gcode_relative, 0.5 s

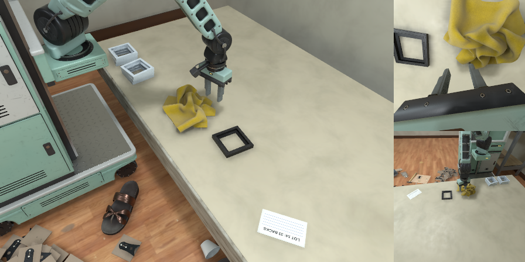R 604 -417 99, 0 0 -100, -27 96 0, 44. Camera 101 -1101 781, 37 59 -72, 85 -53 0

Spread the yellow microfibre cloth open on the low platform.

G91 G1 X-0.7 Y0.0 Z-29.7
